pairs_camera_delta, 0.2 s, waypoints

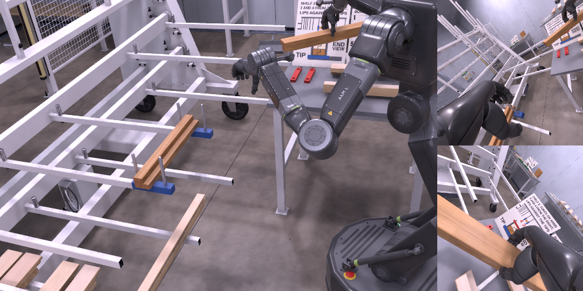R 497 -514 2168, 10 83 54, -23 -51 83, 50, tips 14 14 124, 24 79 125, 6 79 125, -10 43 56, -22 41 51. L 106 -212 1642, -2 62 78, 32 75 -58, 60, tips 15 -9 124, 21 -84 125, 4 -84 125, -12 -85 122, -27 -87 109. Base. Camera 1076, -10 -83 -54

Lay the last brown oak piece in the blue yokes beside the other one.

R: position x=-1 y=-1 z=-2 rotation rx=+0.1 ry=+0.0 rz=-0.1 grip=-15 thumb thumb_x=+3 thumb_y=+34 thumb_z=-9 index index_x=-1 index_y=-18 index_z=-3 middle middle_x=+0 middle_y=-17 middle_z=-4 ring ring_x=+0 ring_y=+0 ring_z=+0 little little_x=+0 little_y=+0 little_z=+0 | L: position x=-1 y=+1 z=+0 rotation rx=+0.1 ry=+0.0 rz=+0.0 | base forward=+9 left=+19 turn_left=+4.7
